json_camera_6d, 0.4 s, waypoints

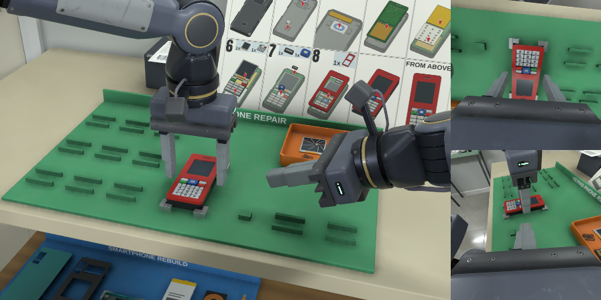R 71 37 722, -81 17 56, 43 -46 77, 0. L -43 31 778, 0 85 52, -96 -14 23, 67. Camera 468, 2 -85 -52
{"right": {"position": [0.071, 0.037, 0.722], "rotation": [-0.392, -0.870, -0.301, 0.434, -0.463, 0.773], "gripper": 0.000}, "left": {"position": [-0.043, 0.031, 0.778], "rotation": [-0.265, 0.501, -0.824, -0.964, -0.138, 0.226], "gripper": 0.067}}

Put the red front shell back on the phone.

{"right": {"position": [0.071, 0.037, 0.722], "rotation": [-0.392, -0.870, -0.301, 0.434, -0.463, 0.773], "gripper": 0.001}, "left": {"position": [-0.042, 0.029, 0.775], "rotation": [-0.265, 0.502, -0.823, -0.964, -0.139, 0.226], "gripper": 0.067}}
